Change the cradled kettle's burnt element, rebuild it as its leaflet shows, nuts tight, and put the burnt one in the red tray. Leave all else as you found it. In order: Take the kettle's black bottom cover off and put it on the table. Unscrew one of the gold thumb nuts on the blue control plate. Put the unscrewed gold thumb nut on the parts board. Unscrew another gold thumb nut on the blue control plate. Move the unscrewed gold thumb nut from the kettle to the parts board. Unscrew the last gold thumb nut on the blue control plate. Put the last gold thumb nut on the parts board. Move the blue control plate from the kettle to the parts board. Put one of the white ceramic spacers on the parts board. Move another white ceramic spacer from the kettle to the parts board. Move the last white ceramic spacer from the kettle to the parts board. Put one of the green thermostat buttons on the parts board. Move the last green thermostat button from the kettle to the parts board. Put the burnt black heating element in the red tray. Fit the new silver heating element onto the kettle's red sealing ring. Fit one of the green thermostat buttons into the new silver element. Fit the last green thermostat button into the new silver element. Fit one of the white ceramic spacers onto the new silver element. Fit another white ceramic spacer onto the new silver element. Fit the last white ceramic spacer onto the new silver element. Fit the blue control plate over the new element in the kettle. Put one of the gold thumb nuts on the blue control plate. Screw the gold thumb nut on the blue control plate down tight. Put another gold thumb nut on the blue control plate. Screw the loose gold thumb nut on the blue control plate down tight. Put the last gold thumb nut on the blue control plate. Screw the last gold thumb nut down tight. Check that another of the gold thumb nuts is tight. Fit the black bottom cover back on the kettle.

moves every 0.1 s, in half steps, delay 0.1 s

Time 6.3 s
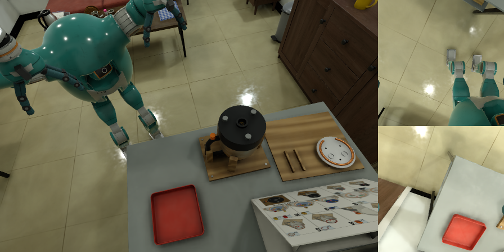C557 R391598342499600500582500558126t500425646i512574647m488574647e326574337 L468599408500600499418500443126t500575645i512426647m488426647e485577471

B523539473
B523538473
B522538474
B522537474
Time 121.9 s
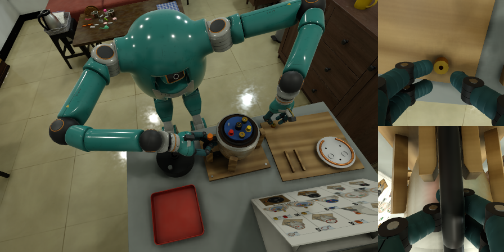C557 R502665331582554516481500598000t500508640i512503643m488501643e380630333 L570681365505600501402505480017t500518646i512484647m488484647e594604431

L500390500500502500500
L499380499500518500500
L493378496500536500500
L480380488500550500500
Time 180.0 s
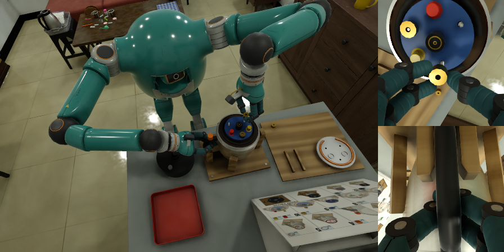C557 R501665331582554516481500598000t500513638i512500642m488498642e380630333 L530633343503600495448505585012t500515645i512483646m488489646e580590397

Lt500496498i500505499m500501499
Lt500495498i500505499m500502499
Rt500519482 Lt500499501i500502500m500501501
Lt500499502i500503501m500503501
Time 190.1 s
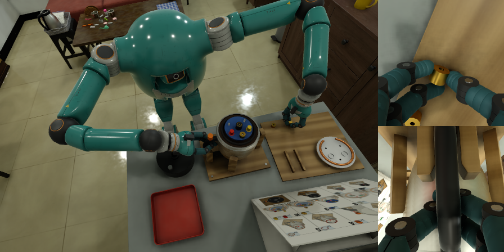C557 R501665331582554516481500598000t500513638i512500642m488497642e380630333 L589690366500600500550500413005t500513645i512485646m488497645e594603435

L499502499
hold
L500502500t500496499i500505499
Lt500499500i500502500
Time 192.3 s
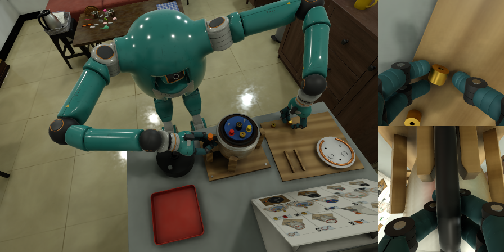C557 R501665331582554516481500598000t500512638i512500642m488497642e380630333 L589690366500600500550500413025t500522645i512479646m488480646e594603435

L499472501499490499500t500512500i500488500m500488500
Rt500518484 L501466499496476499500t500520500i500480500m500480500
L506464500497460497500t500525500i500475500m500475500
L510466502496450496500t500521500i500479500m500479500
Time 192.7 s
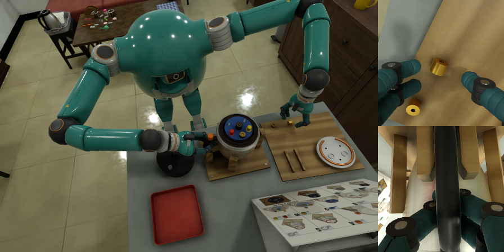C557 R501665331582554516481500598000t500513638i512500642m488497642e380630333 L589684366501600499557498418048t500534646i512468647m488468647e594603438

L521472504496444496500
L531478506497442494500
L534488506497442494500
L532496505497442491500
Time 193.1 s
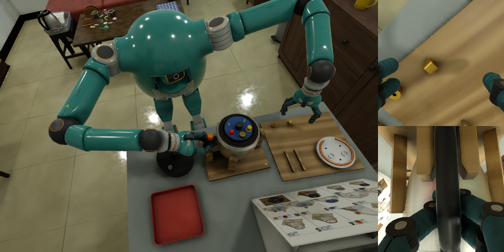C557 R501665331582554516481500598000t500513638i512500642m488497642e380630333 L594677367505600497588494452089t500554646i512448647m488448647e594603443

Rm500481488 L527500505499444493500
L523500503499444493500
Rt500519483 L518500502500442492500
L513500502501446493500
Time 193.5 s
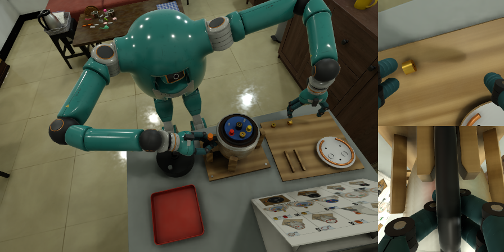C557 R501665331582554516481500598000t500512639i512500642m488497642e380630333 L600677368512599499599488494090t500554646i512448647m488448647e594603442

L506500500501468496500
L501500499500488497500
Rt500518484
hold
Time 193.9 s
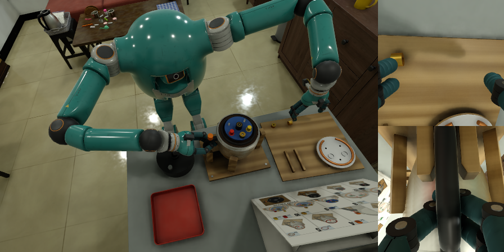C557 R501665331582554516481500598000t500513638i512500642m488497642e380630333 L602677369514599502598486514090t500554646i512448647m488448647e594603440

L499502501
L500512506500492500500
L504524510499486501500
L504532507500488503500
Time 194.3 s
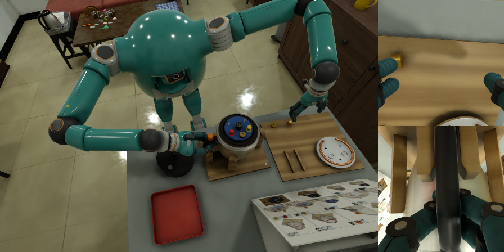C557 R501665331582554516481500598000t500513638i512500642m488497642e380630333 L602679369514599502597486518090t500554646i512448647m488448647e594603441

L500532503500494500500
L497524500
Rt500519483 L499512499500500500500
L500506500
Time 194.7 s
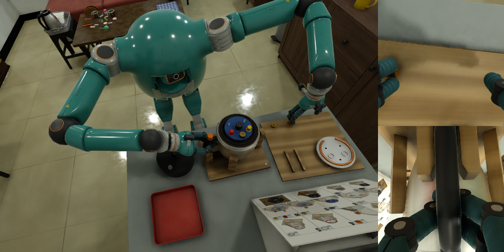C557 R501665331582554516481500598000t500513638i512500642m488497642e380630333 L602685370513599503597487522090t500554646i512448647m488448647e594603439

L500508500
Li500499500m500499500
Rt500518484
L500506500m500498500
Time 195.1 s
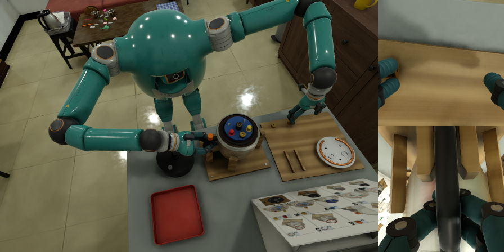C557 R501665331582554516481500598000t500513638i512500642m488497642e380630333 L602685370512599502597488522089t500554646i512448647m488448647e594603439

Li500498500
hold
L503506500
L504504501m500498500
L507504501i500498500m500498500
Rt500519483 L507504501
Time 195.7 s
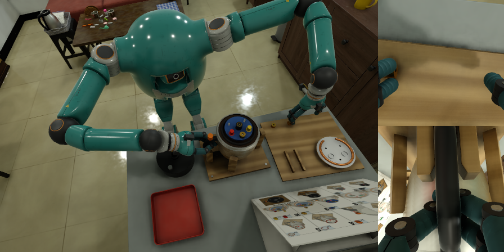C557 R501665331582554516481500598000t500513638i512500642m488497642e380630333 L603685370512599502597488522092t500554646i512446646m488446646e594603440

L508504503
L508504503i500501501
L508504503i500503501m500502501
L508504503i500504501m500504501
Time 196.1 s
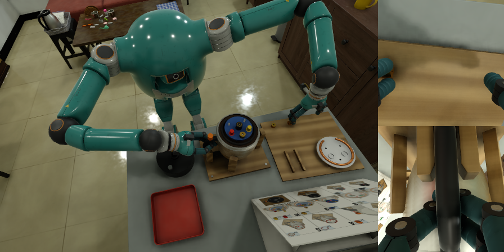C557 R501665331582554516481500598000t500513638i512500642m488497642e380630333 L604685371512599502597488522094t500554646i512443646m488443646e594603440

Rt500518484 L508504503i500505501
L508504503i500505501m500504501
L507498501m500502500
L506490500i500500499m500501500
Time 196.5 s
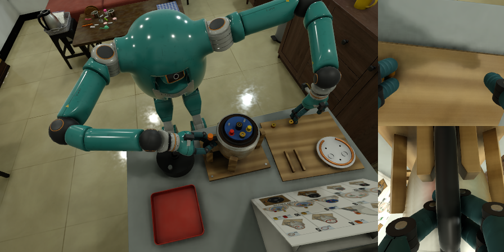C557 R501665331582554516481500598000t500513638i512500642m488497642e380630333 L606685371513599503597487522089t500554646i512448647m488448647e594603440

L503484500m500499500
L501480499
L500476500i500499500
Rt500519483 L500474500
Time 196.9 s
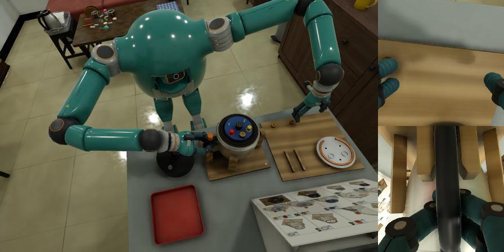C557 R501665331582554516481500598000t500513638i512500642m488497642e380630333 L607682371513599503597487522090t500555646i512448646m488447647e594603441

L500484500
Rt500519482
hold
Rt500518484
L499494499t500495499i500505500m500503499
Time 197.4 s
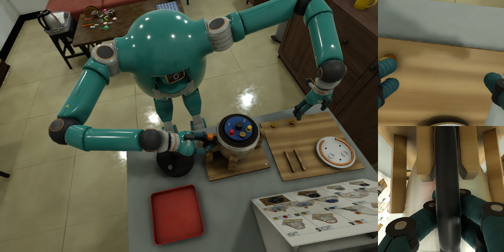C557 R501665331582554516481500598000t500513638i512500642m488497642e380630333 L607679371513599503597487522090t500554646i512447646m488447647e594603442

L499472499t500488499i500512500m500510499
L499446499t500488500i500512500m500511500
L501416499i500512500m500512500
L500392497t500495500i500512500m500512500
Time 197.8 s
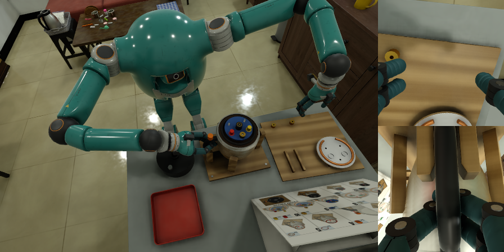C557 R501665331582554516481500598000t500513638i512500642m488497642e380630333 L607668371513599503597487522067t500543646i512459646m488458647e593602444

L493382496500504503500t500496500i500512500m500512500
L485380493500508506500t500494500i500512500m500512500
Rt500519483 L468388481500512506500t500489500i500512500m500512500
L445402470501512504500t500488500i500512500m500512500
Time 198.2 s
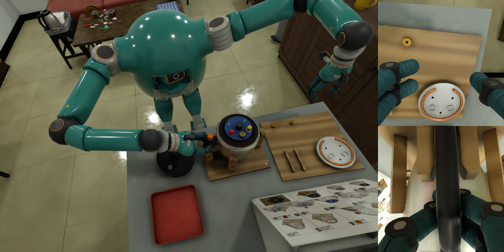C557 R501665331582554516481500598000t500513638i512500642m488497642e380630333 L605645370510599501598490519050t500538646i512471647m488470647e593601444

L421430457501510504500t500488500i500511500m500512500
L403460450500510506500t500488500i500505500m500505500
L392484444500510506500t500489500i500504500m500505500
Rt500518484 L392496444500510506500t500491497i500508498m500508498e488480433
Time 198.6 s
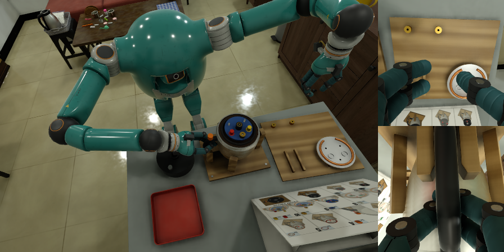C557 R501665331582554516481500598000t500513638i512500642m488497642e380630333 L587632361507600500599493510024t500523646i512482647m488481647e593598432

L390502442500510506500t500497500i500502500m500502500
L390500442500510506500t500491497i500506498m500507498
L390502442501512507500t500482493i500512495m500513495
L390500442500512508500t500501501i500497501m500498501e467484420
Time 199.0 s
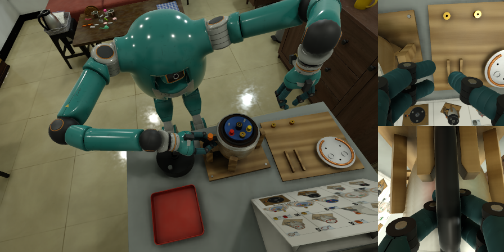C557 R501665331582554516481500598000t500513638i512500642m488497642e380630333 L563632348503600500600497502009t500514644i512488645m488487645e590594416

L390500442499510507500i500494502m500494502e461484420
L392500444500510506500e456486420
Rt500519483 L400502447500510506500e453488426
L407504451500510506500
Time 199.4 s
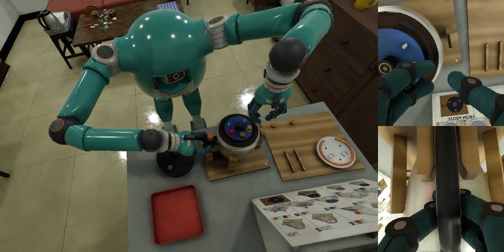C557 R501665331582554516481500598000t500513639i512500642m488497642e380630333 L537632334498600501600502493015t500517645i512485646m488485646e578590394

Rt500519482 L431508464500508506500
L455512477500508506500
Rt500518484 L480508488
L494504497
